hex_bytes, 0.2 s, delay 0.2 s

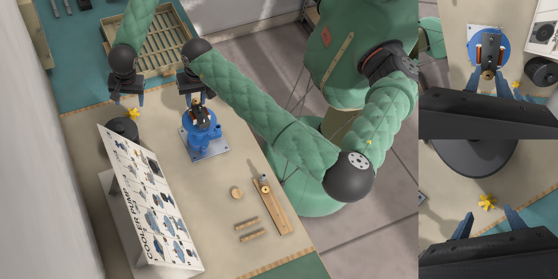R -210 1232 917, 0 100 0, -100 0 5, 68. L 11 1114 838, 0 100 0, -97 0 -25, 33. Base. Camera 1306, 4 85 53, 100 -5 0

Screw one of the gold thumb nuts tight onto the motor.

80080080080080080061B7FD8008088047FF7F4DBE800800800
